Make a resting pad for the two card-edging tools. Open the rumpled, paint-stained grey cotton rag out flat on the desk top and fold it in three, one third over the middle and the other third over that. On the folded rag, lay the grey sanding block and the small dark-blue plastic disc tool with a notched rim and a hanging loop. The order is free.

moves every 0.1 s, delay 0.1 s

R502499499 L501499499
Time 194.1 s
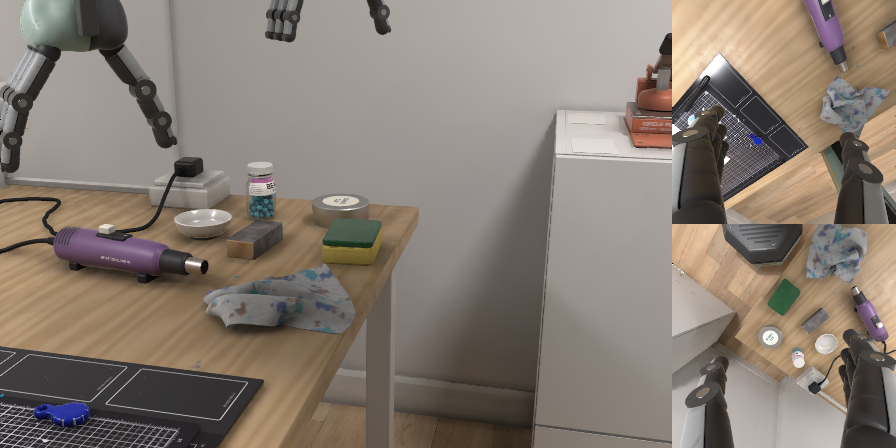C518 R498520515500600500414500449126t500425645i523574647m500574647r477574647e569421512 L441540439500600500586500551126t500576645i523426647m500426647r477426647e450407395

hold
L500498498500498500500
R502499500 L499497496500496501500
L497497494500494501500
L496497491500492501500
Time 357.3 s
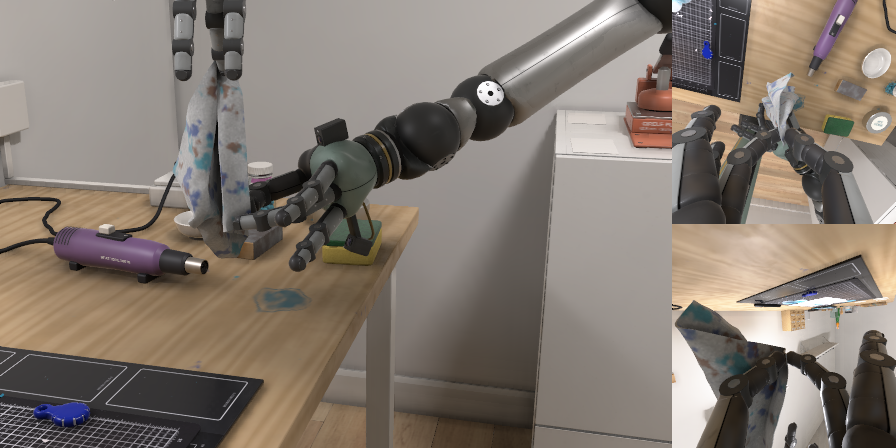C518 R477561444419523446555500417000t500493647i523589640m500509648r477587641e600510509 L473522455500600500508500600000t500509645i523423645m500494648r477422645e447432390

Rr500496502
Ri500501499r500497501
Rr500497501
Rr500497501
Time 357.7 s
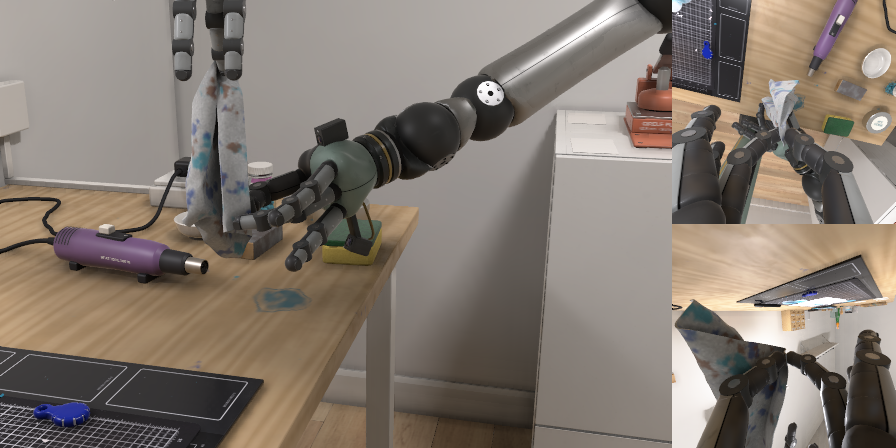C518 R477561444419523446555500417000t500493647i523586642m500509648r477581644e600510509 L473522455500600500508500600000t500509645i523423645m500494648r477422645e447432390

Rr500497501
hold
hold
hold
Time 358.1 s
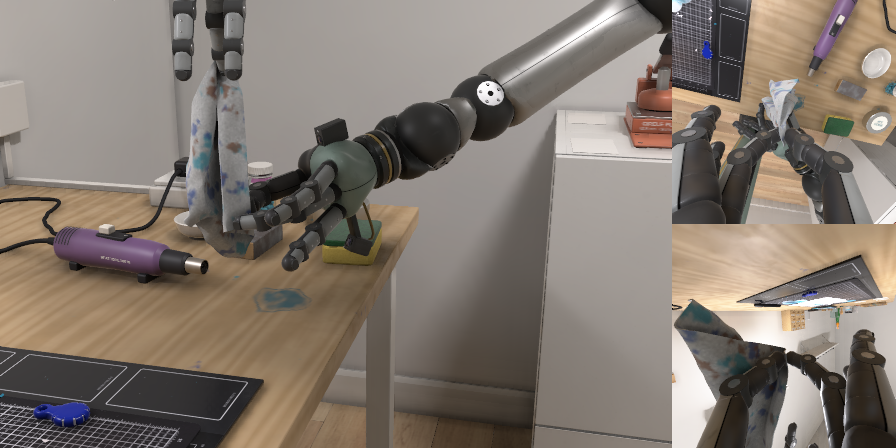C518 R477561444419523446555500417000t500493647i523584643m500509648r477578645e600510509 L473522455500600500508500600000t500509645i523423645m500494648r477422645e447432390

hold
hold
hold
hold
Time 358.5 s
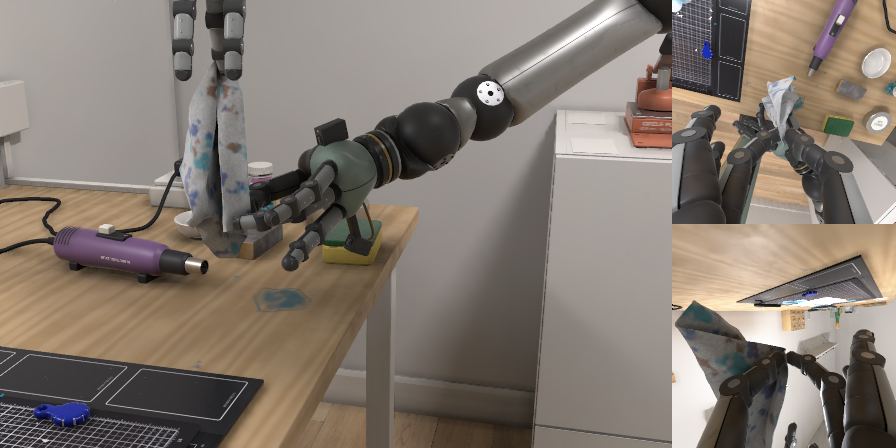C518 R477561444419523446555500417000t500493647i523584643m500509648r477577645e600510509 L473522455500600500508500600000t500509645i523423645m500494648r477422645e447432390

hold
hold
hold
hold
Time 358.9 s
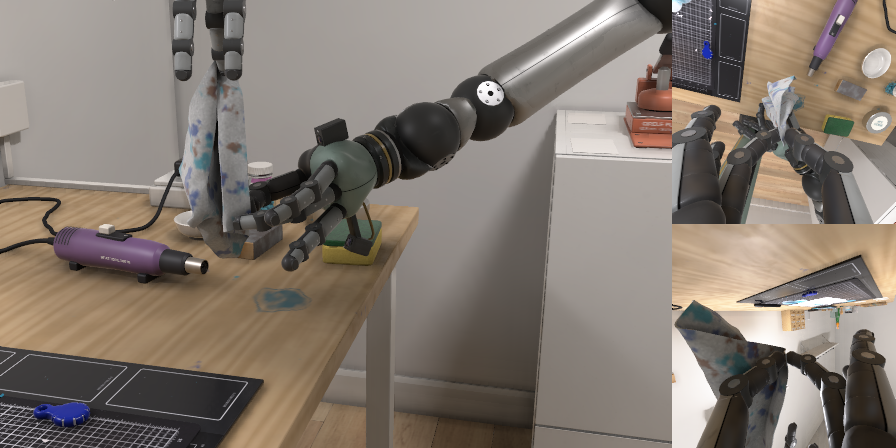C518 R477561444419523446555500417000t500493647i523584643m500509648r477577645e600510509 L473522455500600500508500600000t500509645i523423645m500494648r477422645e447432390

hold
hold
hold
hold
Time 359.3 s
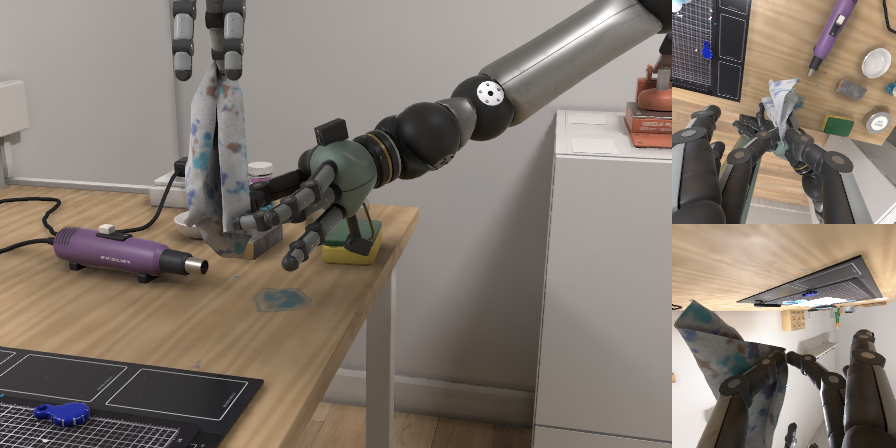C518 R477561444419523446555500417000t500493647i523584643m500509648r477577645e600510509 L473522455500600500508500600000t500509645i523423645m500494648r477422645e447432390

hold
hold
hold
hold
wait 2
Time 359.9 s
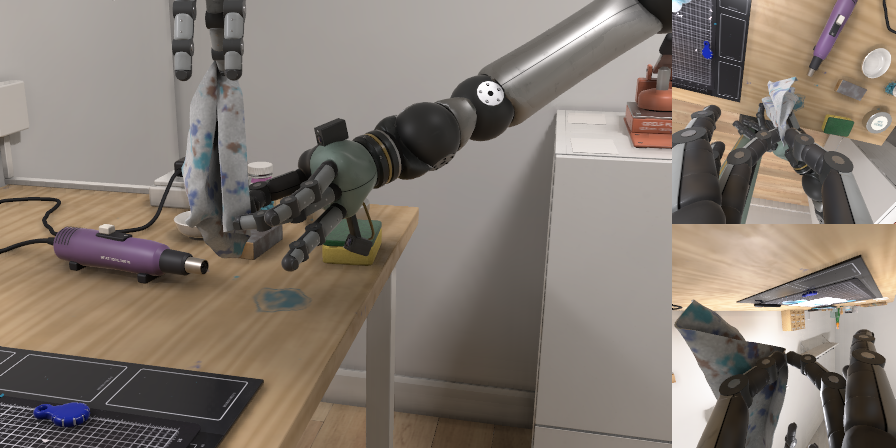C518 R477561444419523446555500417000t500493647i523584643m500509648r477577645e600510509 L473522455500600500508500600000t500509645i523423645m500494648r477422645e447432390

hold
hold
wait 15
R503498500500501499500 L501499500
R505496501500502498500 L500498501
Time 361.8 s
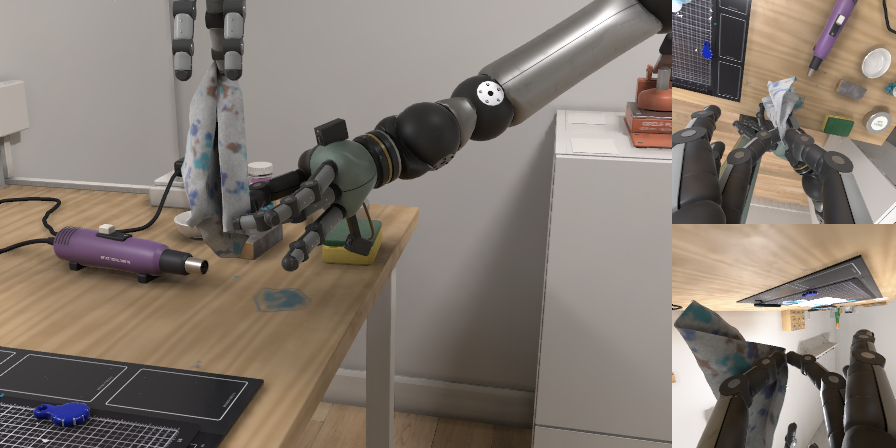C518 R477561444419523446555500416000t500493647i523584643m500509648r477577645e600510509 L473522455500600500508500600000t500509645i523423645m500494648r477422645e447432390

R506495501500502497500 L500498502500501501500
R506495502500502496500 L500498503
R505495502501502496500 L500499503500501500500
R505495502501502496500 L500499503
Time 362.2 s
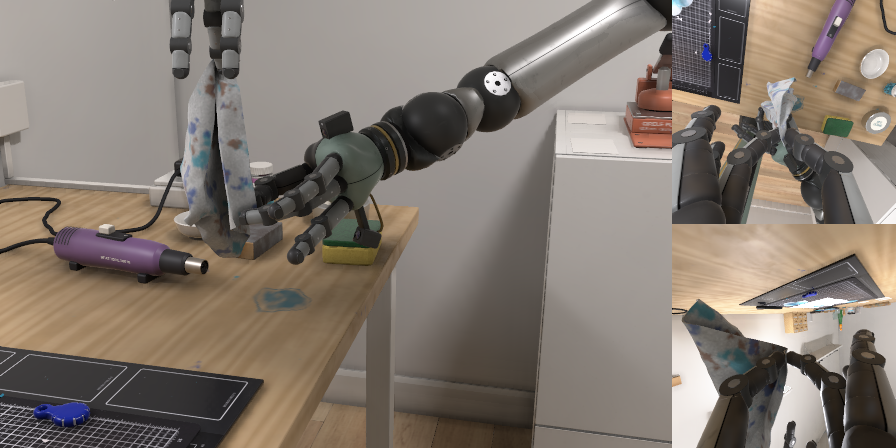C518 R479559445418527449552497415000t500493647i523584643m500509648r477577645e602509511 L472522456500600500509500600000t500509645i523423645m500494648r477422645e447432391

R506494502501503496500 L500499502500501500500
R507494502501503496500 L500498502
R507494502501503496500 L500498503500501500500
R507493502500503495500 L499498504
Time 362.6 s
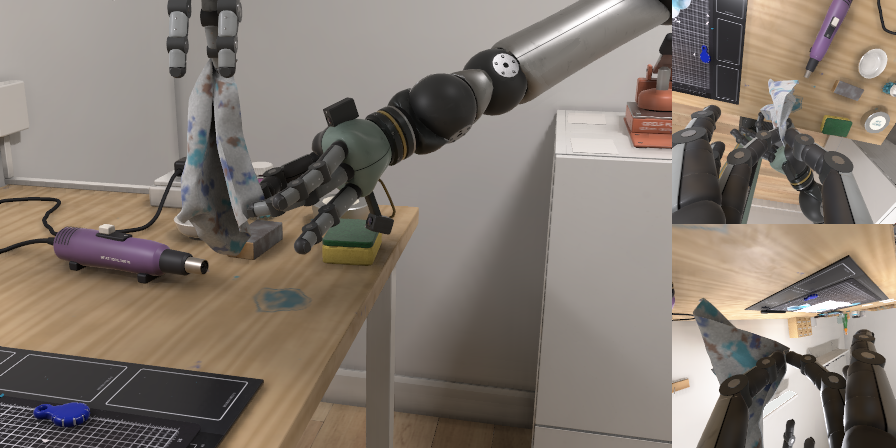C518 R481557446418533453548495413000t500492647i523584643m500509647r477577645e604507514 L471522457500600500510500599000t500509645i523423645m500494648r477422645e447431392

R506493502500503495500 L499499504500501500500
R506493503501503495500 L500499503
R507494503501503494500 L500499503500501501500
R507493503501503494500 L500500503500501501500
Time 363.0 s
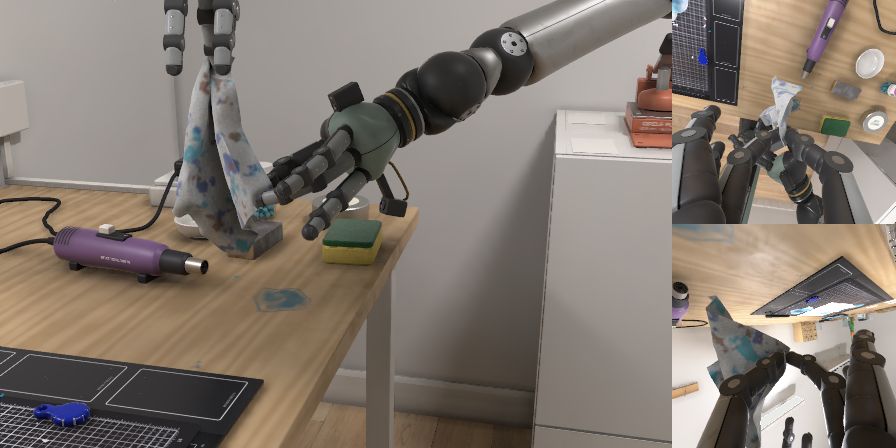C518 R484555447419540457544493410000t500492647i523584643m500509647r477577645e605505517 L470522459500600500512500599000t500509645i523423645m500494648r477422645e447431393

R507493503501504494500 L500500504500501500500
R507493503501504494500 L499499504500501500500e501496505
R508493503501504493500 L499499504500502500500
R508493503501504493500 L499500504
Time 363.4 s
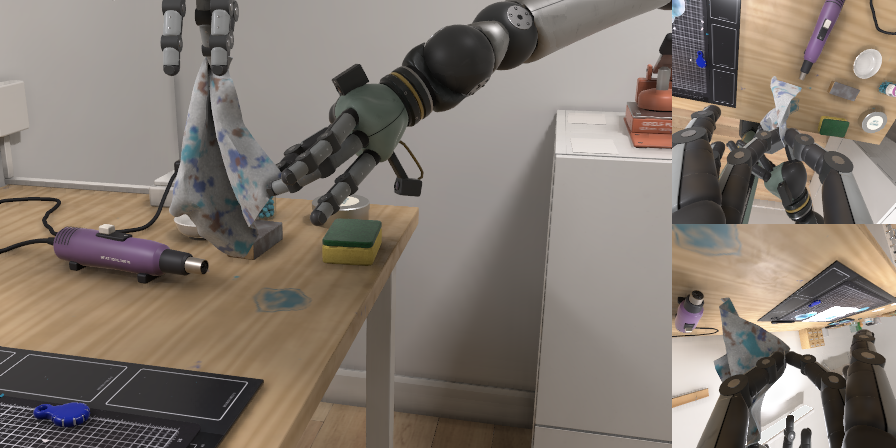C518 R486553449421548462538490408000t500492647i523584643m500509647r477577645e606502519 L469522461500600500513500599000t500509645i523423645m500494648r477422645e447430395

R507493503501504494500e496490505 L499501504500501500500
R507494503501504494500 L499500504
R508495502501504493500 L500501504500502500500
R508494503501504493500 L500501504
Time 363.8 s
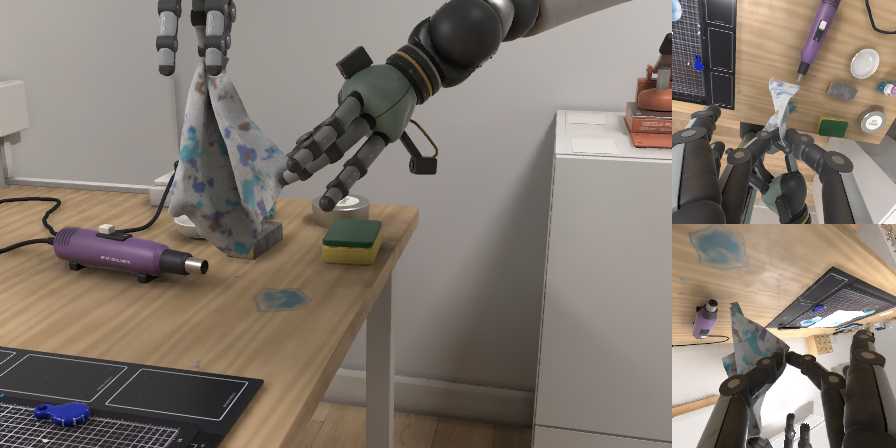C518 R489550451424556468531488406000t500492647i523584643m500509647r477577645e605499521 L468523463500600499515501599000t500509645i523423645m500494648r477422645e447430397

R508494504501504493500 L500501505501501501500
R507494504501504493500 L500502505501501501500
R507495504501504492500 L500503504500502500500
R507494504501504492500 L499503503
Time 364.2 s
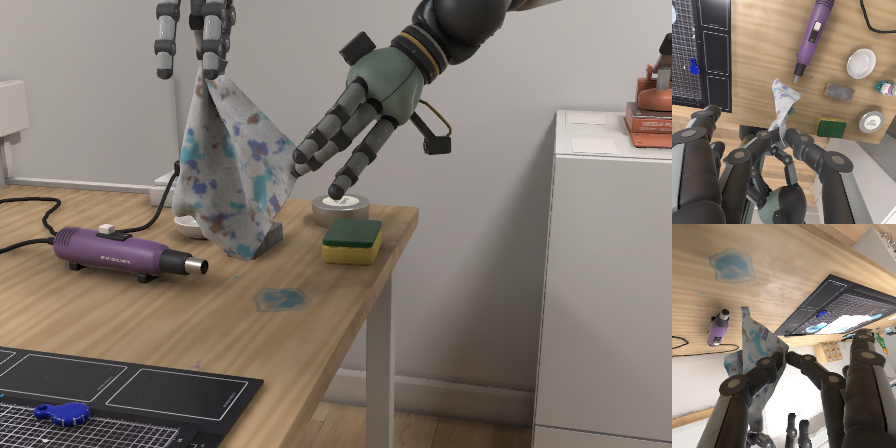C518 R492548453429565473524486404000t500492647i523584643m500509647r477577645e602496522 L468524465500600500517500598000t500509645i523423645m500494648r477422645e447430399

R507494504501504493500 L500504503500501500500
R507495504501505493500 L501504504
R507495504501505493500 L501504505500502501500
R507495504501504493500 L501504505
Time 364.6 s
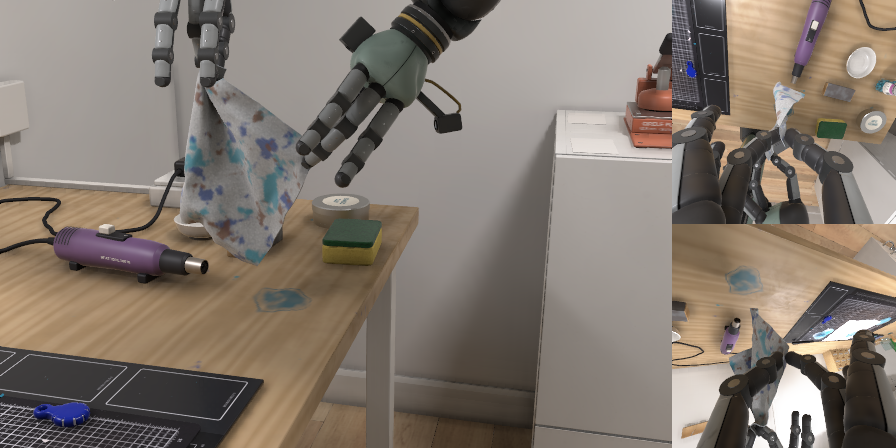C518 R495547455434572479515485402000t500492647i523584643m500509647r477577645e598493522 L467526467500600500519500598000t500509645i523423645m500494648r477422645e447430401

R506496504501504493500 L500505504500501500500
R506496504502504493500 L500506503500501500500
R506496504502504493500 L501506503501502500500
R506496504501504493500 L501506504
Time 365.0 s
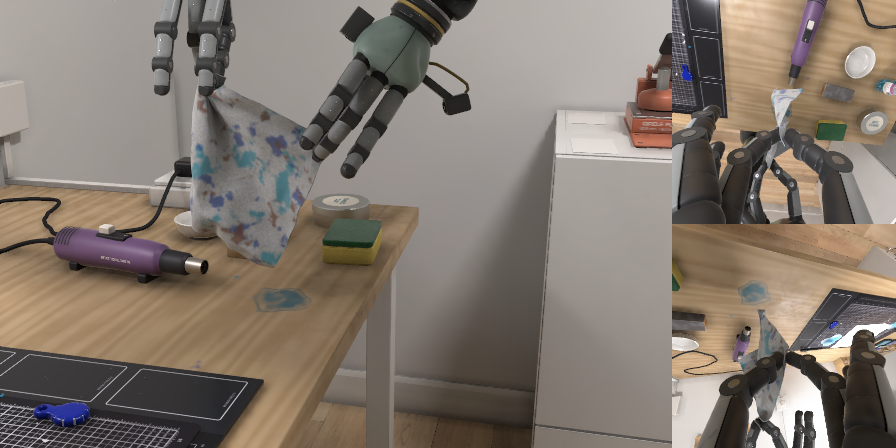C518 R497545457441579484508486401000t500492647i523584643m500509647r477577645e593489522 L467529469500600500522501598000t500509645i523423645m500494648r477422645e447431404

R505497505501504493500 L501506503500501500500
R505497505501504493500 L502506503
R505498504501504493500 L502506503500501501500
R505497504501504493500 L502507503
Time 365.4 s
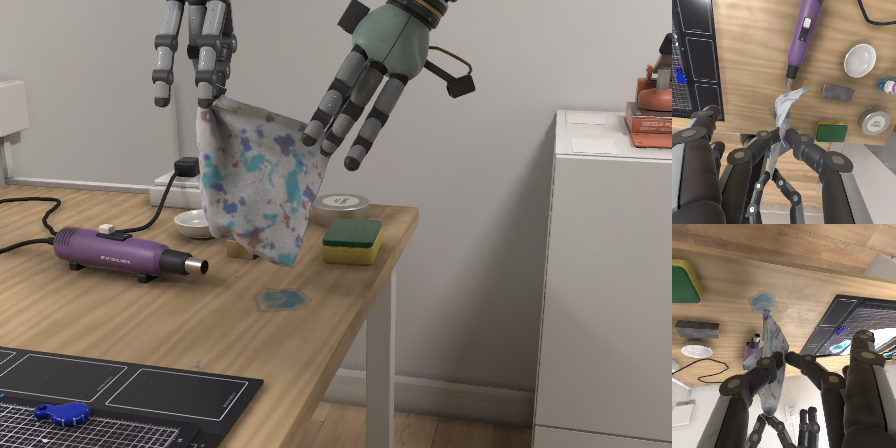C518 R499544459449585488501487401000t500492647i523584643m500509647r477577645e588486520 L467532470500600500523500597000t500509645i523423645m500494648r477422645e447432406

R504497504501504493500e486487497 L502507503500502500500
R504498503501504494500e486484499 L502506503
R504498504501504494500e487483499 L502506502
R504498504501504494500e489484498 L502507502501501500500
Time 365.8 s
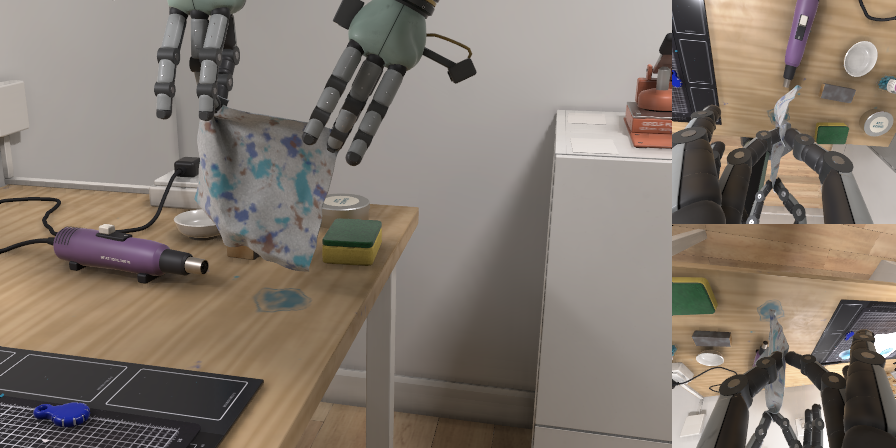C518 R501544461456590492494489401000t500492647i523584643m500509647r477577645e582480519 L467535472500600500525501597000t500509645i523423645m500494648r477422645e447434408

R504498504501503495500e490484498 L502506502
R504498503501503495500e490485499 L502506502500501500500
R504498504501503495500e490486498 L502506502
R503498504501503495500e492486498 L502505502500501501500
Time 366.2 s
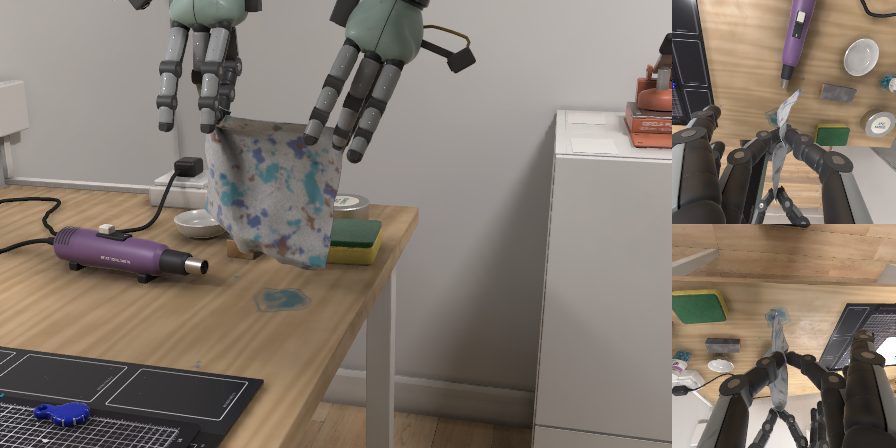C518 R502543463463593496488491401000t500492647i523584643m500509647r477577645e578473519 L467539473500600500526500596000t500509645i523423645m500495648r477422645e447435410

R503499503501502496500e492486498 L502505502
R503499502501502496500e493487498 L503505501500501500500
R503499503500502496500e493488498 L503504501
R502498502500502496500e494488498 L502503501
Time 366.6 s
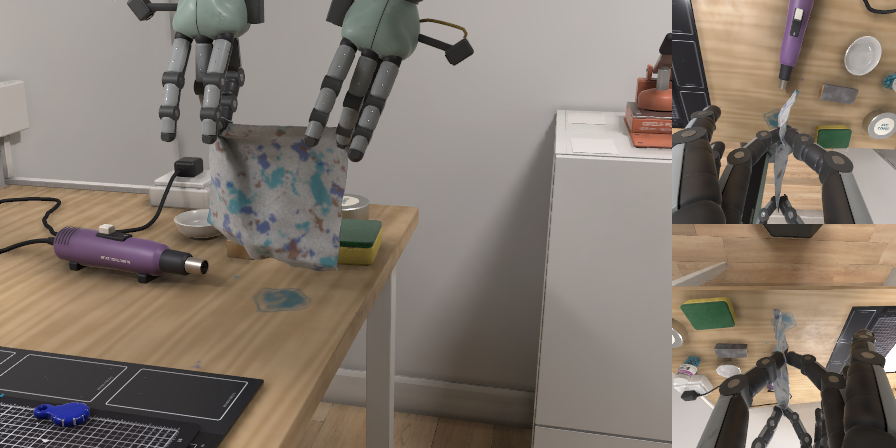C518 R503543465469595498484493402000t500492647i523584643m500509647r477577645e575467518 L468541474500600500528500596000t500509645i523423645m500495648r477422645e447436412

R502499502501502497500e494489497 L502504501500501500500
R502498502501502497500e495488498 L502503501
Re497493499
L502500500
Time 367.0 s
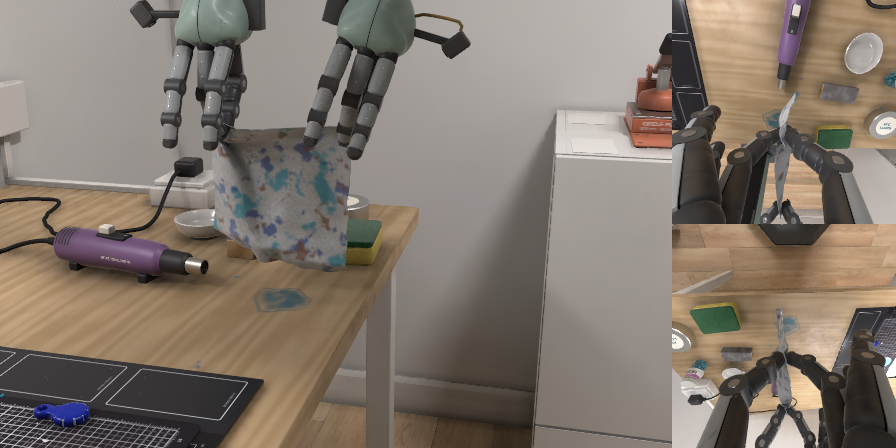C518 R503543466474597499481494402000t500492647i523584643m500509647r477577645e573463517 L468543474500600500529500596000t500509645i523423645m500495648r477422645e447437413

R501499500
hold
R502499500
hold
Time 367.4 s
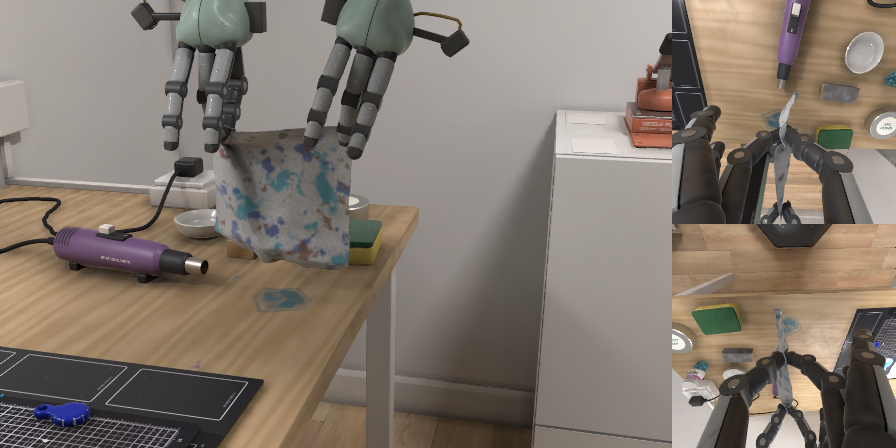C518 R503543466474597499481494402000t500492647i523584643m500509647r477577645e573463517 L468543474500600500529500596000t500509645i523423645m500495648r477422645e447437413

hold
hold
hold
hold
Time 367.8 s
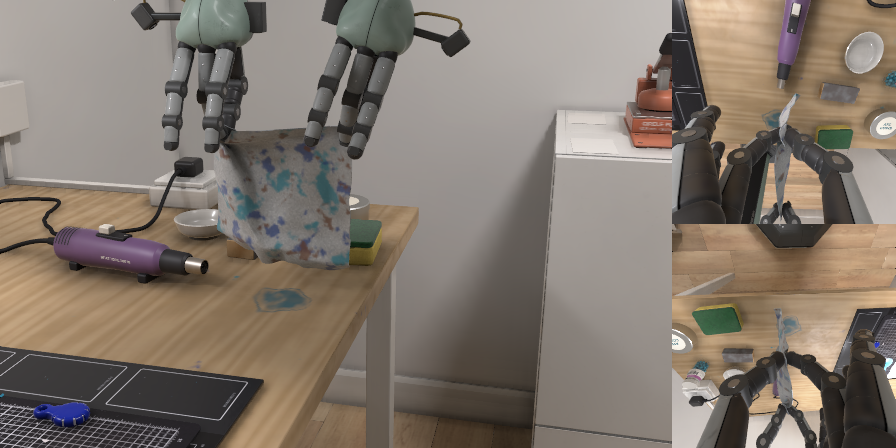C518 R503543466474597499481494402000t500492647i523584643m500509647r477577645e573463517 L468543474500600500528500596000t500509645i523423645m500495648r477422645e447437413

hold
hold
hold
hold
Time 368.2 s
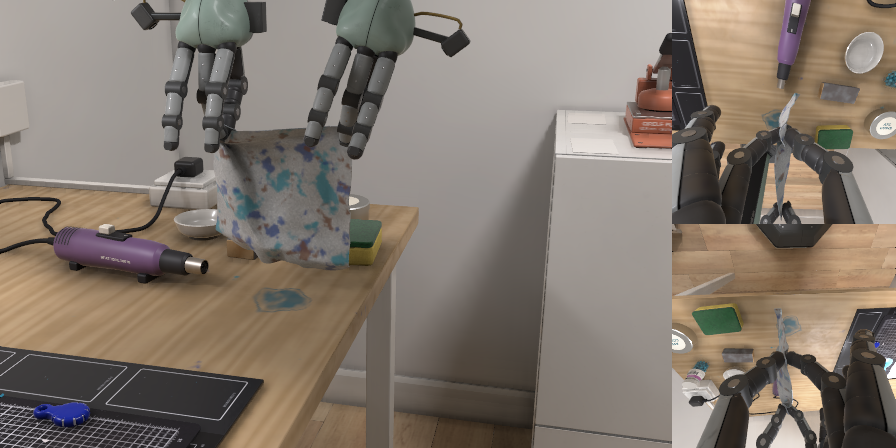C518 R503543466474597499481494402000t500492647i523585643m500509647r477577645e573463517 L468543474500600500528500596000t500509645i523423645m500495648r477422645e447437413

hold
hold
hold
hold
